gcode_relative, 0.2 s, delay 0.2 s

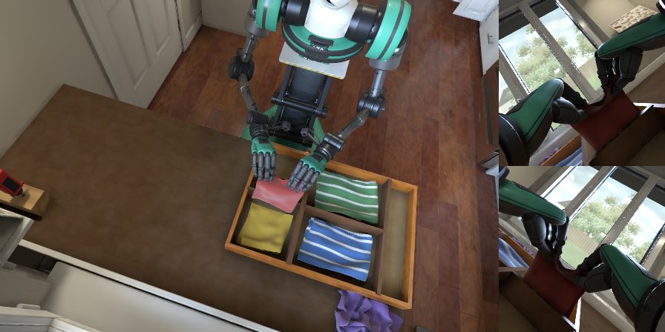R 629 -30 880, 78 30 -55, 48 27 83, 0, tips 16 36 125, 23 50 126, 5 49 126, -13 47 122, -27 49 110. L 630 49 880, 78 -30 -55, -49 27 -83, 0, tips 16 -37 126, 23 -51 126, 5 -51 127, -13 -49 122, -27 -49 109. Base. Camera 1083 -18 1764, -47 -8 -88, -30 95 7

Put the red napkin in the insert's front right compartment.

T1 G91 G1 X-12.0 Y-0.2 Z-7.5 A0.0 B0.0 C0.0 S0.6
T2 G91 G1 X-11.8 Y-0.6 Z-8.0
